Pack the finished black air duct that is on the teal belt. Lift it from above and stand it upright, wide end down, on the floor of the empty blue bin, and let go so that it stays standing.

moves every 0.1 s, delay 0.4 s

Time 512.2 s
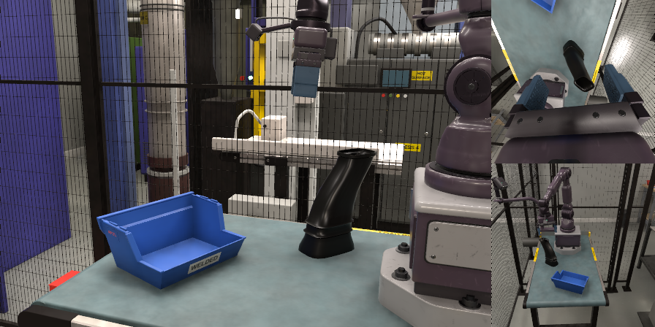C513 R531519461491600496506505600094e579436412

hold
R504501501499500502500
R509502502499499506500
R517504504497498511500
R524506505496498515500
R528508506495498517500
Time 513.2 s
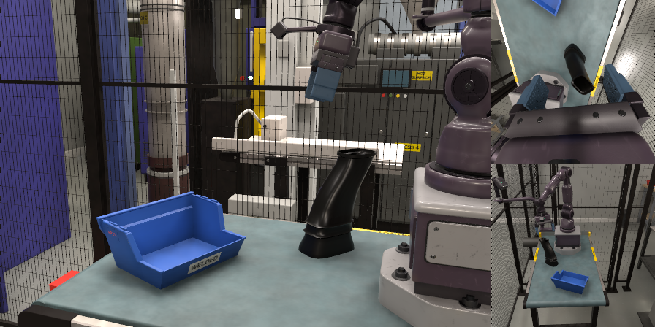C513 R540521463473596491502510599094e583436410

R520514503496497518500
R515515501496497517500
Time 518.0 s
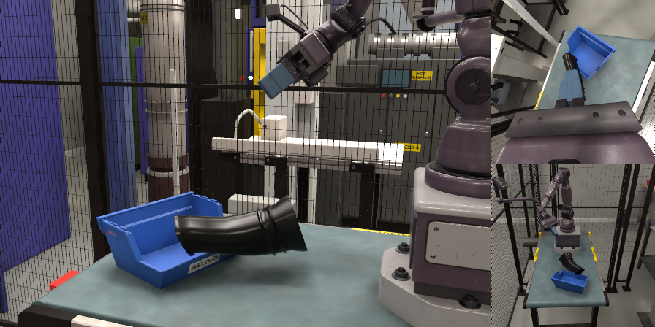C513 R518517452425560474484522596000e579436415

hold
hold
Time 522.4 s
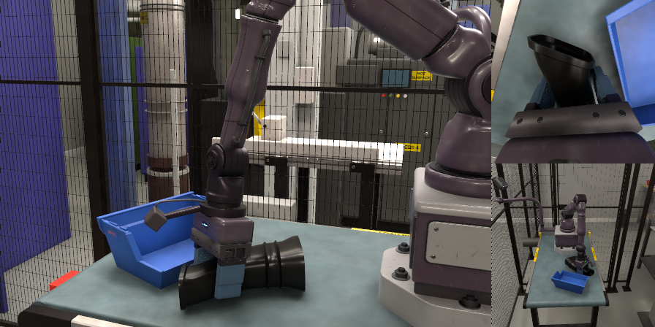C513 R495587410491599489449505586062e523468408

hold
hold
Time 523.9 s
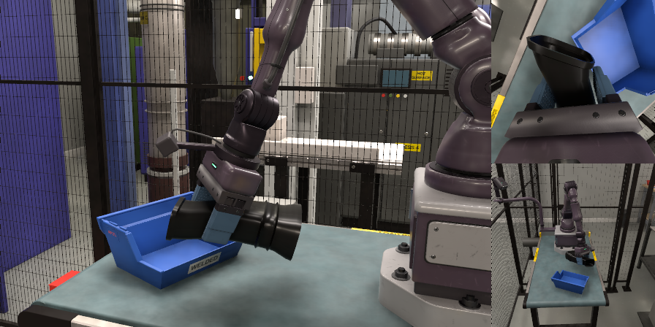C513 R490563413459591503462479590062e540451418

R489472511506506516500
R488474511506506516500
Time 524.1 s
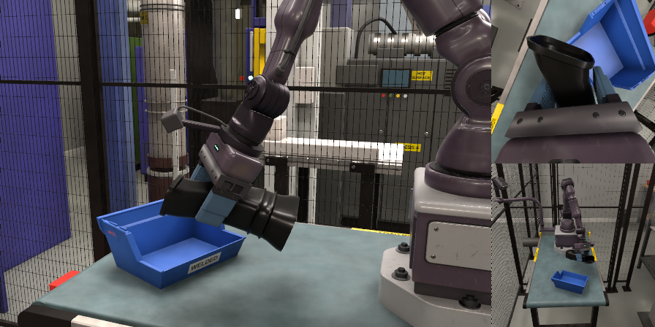C513 R488556415448585510470471591062e546448421

R488476512506506516500
R488478512506506516500
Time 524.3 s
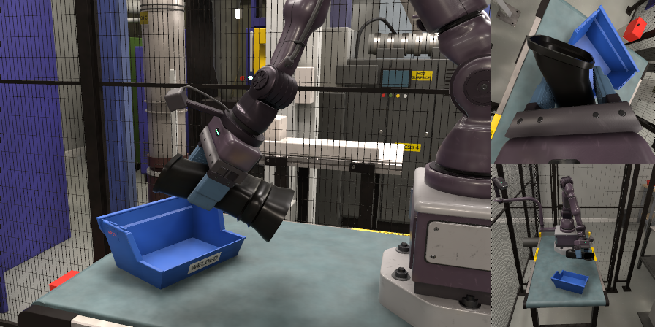C513 R487551417441579515476465591062e550446421

R488481512506506516500
R488484512506507516500
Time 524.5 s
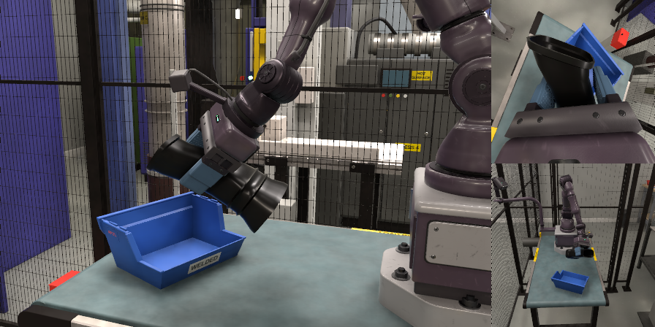C513 R484543420431568523487457589062e552445421

R488486513506507516500
R488487513506506516500
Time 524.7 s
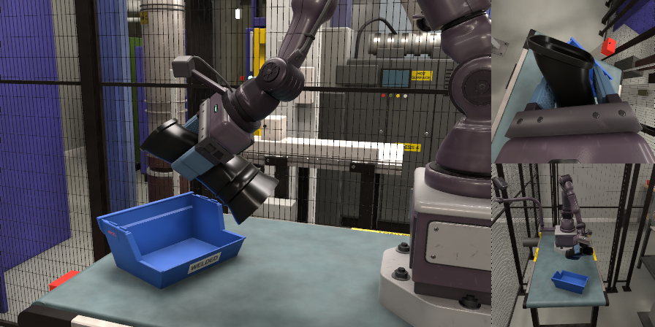C513 R481538422424558529497452588062e553444421

R488490512506506516500
R489493512506506516500
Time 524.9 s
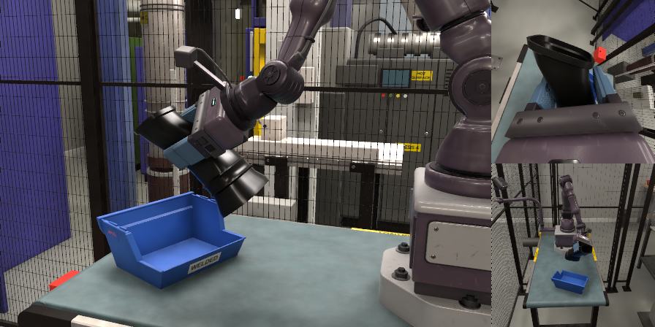C513 R478534425419547535507448585062e552445421

R490494512506506516500
R490495511506507517500
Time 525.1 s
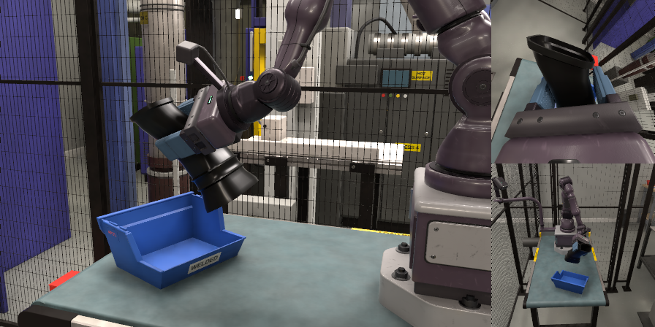C513 R476531427417538540516447583062e549447422

R491497510506507517500
R492499509506506515500
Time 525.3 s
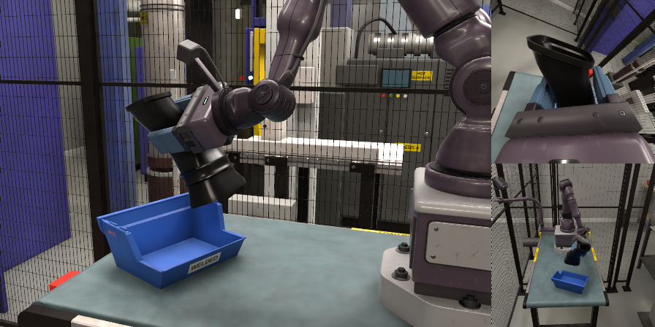C513 R473529431415523547528445579062e545449424

R495499508505505512500
R497499505504503509500
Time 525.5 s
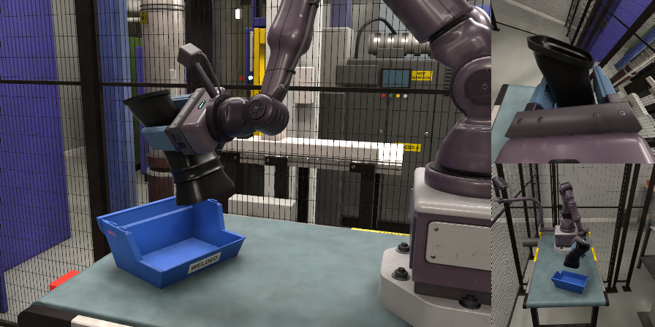C513 R471528432415513550536446576062e540453425

R498500502502502505500
hold
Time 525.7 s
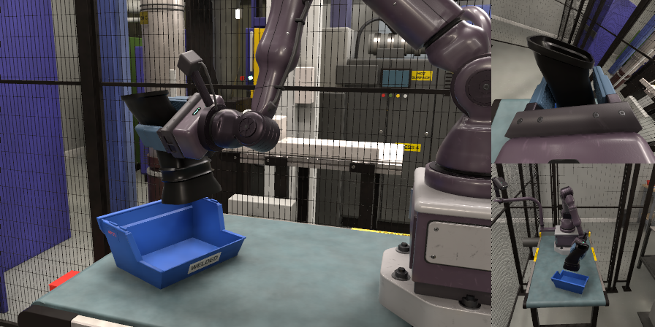C513 R469527435417500555547448571062e535458426

hold
hold
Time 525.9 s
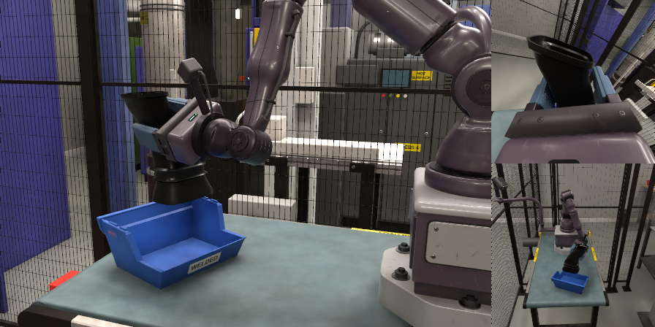C513 R468527437420488558556450566062e531463427

R500509500
R500521500e487516499
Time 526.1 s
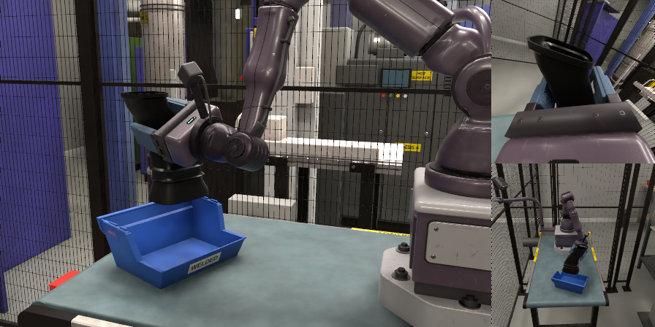C513 R467527437421485559558451565062e529465427

R500534500
R500542500
R500541500
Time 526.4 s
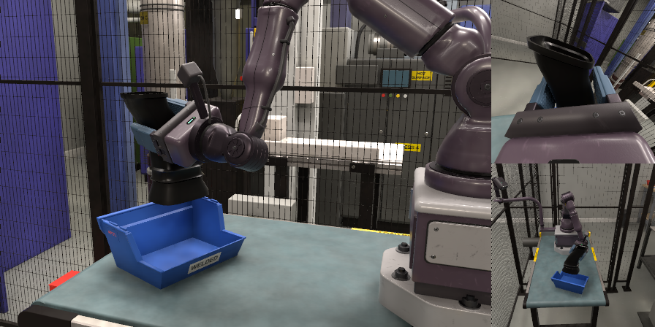C513 R467527437421485559558451565062e529465427

R500535500
R501526500
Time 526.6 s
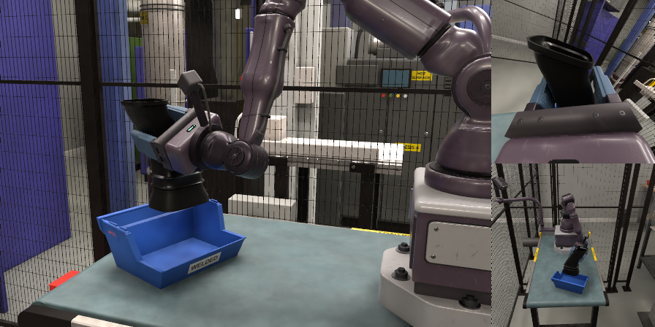C513 R467531437421485559558451565062e526468427

R500517500
R500509500
